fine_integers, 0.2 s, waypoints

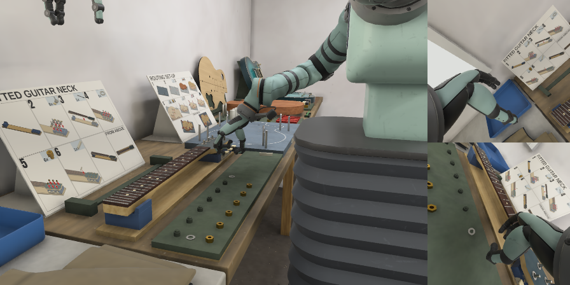R 362 -169 51, 0 0 -100, 85 53 0, 15, tips 14 20 91, 14 60 92, 5 37 62. L 501 254 389, 0 0 -100, -100 0 0, 70, tips 12 2 105, 18 -80 105, 3 -81 105. Base. Camera 77 774 329, 32 -92 -24, -94 -33 0
36157,-16931,5074,-15206,-27470,-25,1547,1417,2012,9079,1431,5954,9184,513,3684,6213,50105,25415,38903,-22172,22230,-58,6982,1223,202,10475,1751,-8019,10528,337,-8061,10543,0,0,0

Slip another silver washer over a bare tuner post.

35129,-14341,4041,-15916,-27057,-15,1559,1418,1988,9080,1455,5887,9175,510,3652,6166,50103,25428,38900,-22171,22231,-65,6981,1230,202,10478,1748,-8030,10527,339,-8083,10543,8,6,-1
